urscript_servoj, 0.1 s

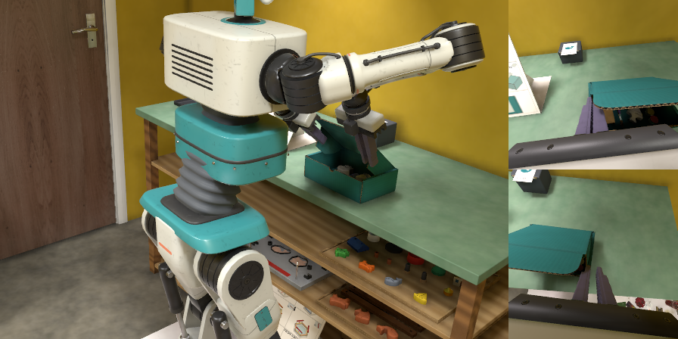R joints 110 34 -122 133 59 -68 107, 415 -123 138, 45 3 -89, 1 -100 -3, 14. L joints 70 33 -103 133 13 -97 107, 450 101 119, 76 1 -65, 6 -100 5, 2. Torso joints 376. Base. Camera -722 -1060 722, 57 72 -40, 79 -61 4
servoj([1.9162, 0.5950, -2.1276, 2.3291, 1.0323, -1.1808, 1.8731]) # right
rq_move(226) # right
servoj([1.2142, 0.5750, -1.7895, 2.3138, 0.2244, -1.6914, 1.8624]) # left
rq_move(251) # left
set_torso([0.376])
set_base([0.000, 0.000, 0.0000])

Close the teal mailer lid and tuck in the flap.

servoj([1.9310, 0.8005, -2.1292, 2.3130, 1.1545, -0.9947, 1.6951]) # right
rq_move(209) # right
servoj([1.2181, 0.5809, -1.7837, 2.3131, 0.2440, -1.6829, 1.8553]) # left
rq_move(255) # left
set_torso([0.374])
set_base([0.000, 0.000, 0.0003])
